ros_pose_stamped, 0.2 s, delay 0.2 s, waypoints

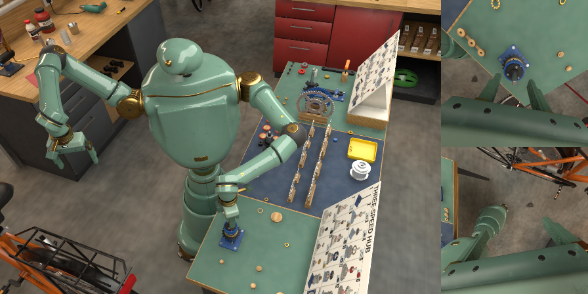R 306 -420 1269, 0 0 -100, 0 -100 0, 110. L 465 80 1011, 1 0 -100, 99 12 1, 54. Base. Camera 1147 38 2143, -68 4 -73, 13 99 -8
right_pose: {position: {x: 0.3058, y: -0.4197, z: 1.2689}, orientation: {x: -1.000, y: -0.002, z: -0.001, w: 0.000}}
right_gripper: {position: 0.1100}
left_pose: {position: {x: 0.4648, y: 0.0798, z: 1.0110}, orientation: {x: 0.664, y: 0.748, z: 0.002, w: 0.003}}
left_gripper: {position: 0.0539}
base: {forward: 0.0000, left: 0.0000, turn_left: 0.000}

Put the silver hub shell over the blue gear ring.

right_pose: {position: {x: 0.3052, y: -0.4190, z: 1.2701}, orientation: {x: -1.000, y: -0.002, z: 0.000, w: 0.000}}
left_pose: {position: {x: 0.4517, y: 0.1321, z: 1.0410}, orientation: {x: 0.664, y: 0.747, z: 0.001, w: -0.003}}
left_gripper: {position: 0.0558}
base: {forward: 0.0000, left: 0.0001, turn_left: 0.000}
